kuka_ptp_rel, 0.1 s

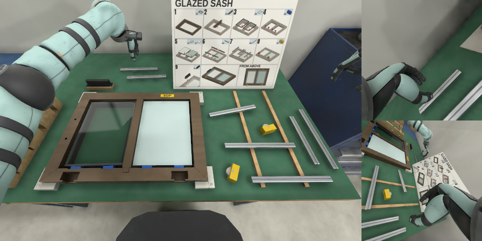R joints 10 94 27 102 144 -94 3, 441 -408 200, 0 0 -100, 71 71 0, 25, tips 13 13 104, 13 65 106, 5 37 62. L joints 92 35 -58 44 82 -73 49, 760 173 77, 0 -1 -100, -100 3 0, 30, tips 13 -18 105, 18 -60 105, 3 -61 105. Torso joints 177. Base. Camera 184 -4 431, 56 -2 -83, -3 -100 0

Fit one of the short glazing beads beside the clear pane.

R: PTP_REL {A1 -0.03, A2 -0.02, A3 0.05, A4 0.02, A5 0.00, A6 -0.02, A7 0.03}
R: GRIP(25.4)
L: PTP_REL {A1 -0.75, A2 -0.39, A3 -0.09, A4 -0.46, A5 -0.72, A6 1.16, A7 -0.40}
L: GRIP(30.0)
